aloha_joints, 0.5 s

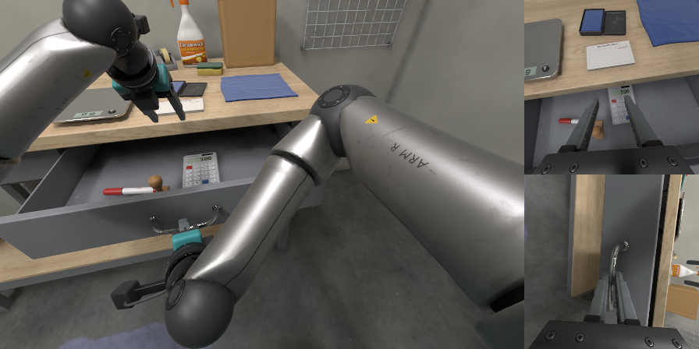R joints 90 5 -122 129 -164 97 42, 372 74 48, 84 22 -50, 52 -2 86, 11. L joints 77 26 -55 93 -132 96 47, 568 81 199, 60 -4 -80, -7 -100 0, 47. Torso joints 85. Camera 92 -20 416, 73 -17 -66, -23 -97 0
[1.342, 0.447, -0.957, 1.620, -2.307, 1.670, 0.822, 0.59, 1.563, 0.079, -2.130, 2.244, -2.865, 1.691, 0.725, 0.14, 0.085]

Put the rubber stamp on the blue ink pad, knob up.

[1.124, 0.687, -0.952, 1.914, -2.364, 1.614, 0.937, 0.59, 1.567, 0.074, -2.127, 2.248, -2.852, 1.685, 0.712, 0.00, 0.085]
